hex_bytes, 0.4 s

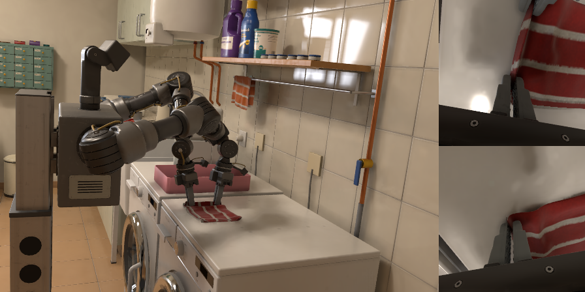R 33 510 1591, -11 98 -16, 38 -10 -92, 6. L -64 509 1552, 22 97 -3, 38 -12 -92, 6. Base. Camera 1375, 2 18 98, 100 -8 0

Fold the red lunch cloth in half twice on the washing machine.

7F88308077DF7EB807FFF80682D804800800800FFF800800800
